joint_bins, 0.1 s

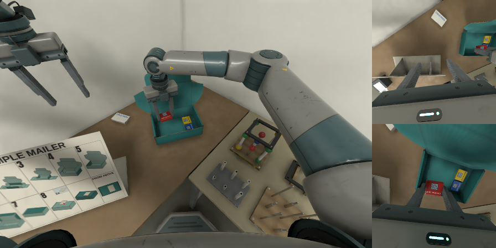R joints 90 5 -91 87 -90 89 -122, 584 83 155, -1 0 -100, 39 -92 -1, 55. L joints 118 63 -94 116 -69 103 -101, 488 359 352, 0 0 -100, 40 -92 0, 84. Torso joints 756. Base. Head -2 50. Camera 133 0 627, 64 -2 -77, -4 -100 0

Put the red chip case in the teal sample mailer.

125 129 126 121 126 125 126 101 128 128 128 128 128 128 128 167 128 128 128 128 128 128
